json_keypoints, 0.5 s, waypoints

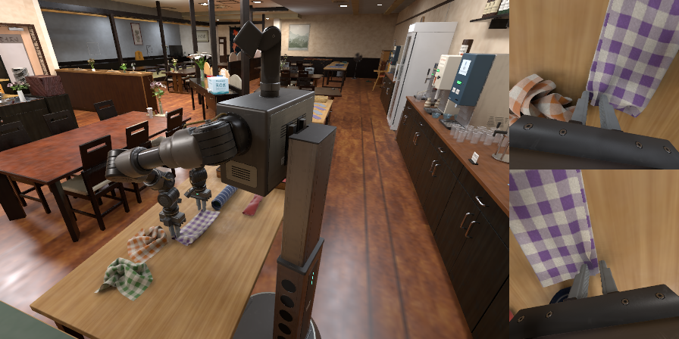R 492 -70 21, 0 0 -100, 98 19 0, 20. L 449 156 28, 0 0 -100, -98 -19 0, 20. Base. Camera -363 745 841, 48 -76 -45, -84 -54 0
{"right": {"points": [492.3, -70.0, 141.2, 472.6, -73.9, 21.2, 512.1, -66.3, 21.2]}, "left": {"points": [449.5, 156.2, 147.6, 429.6, 152.2, 27.6, 468.8, 159.8, 27.5]}, "base": [0.0, 0.0, 0.000]}

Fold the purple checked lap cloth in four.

{"right": {"points": [504.9, -67.4, 155.0, 477.1, -72.8, 35.1, 532.3, -62.2, 35.0]}, "left": {"points": [462.4, 159.9, 159.3, 435.0, 154.4, 39.4, 489.4, 165.0, 39.3]}}
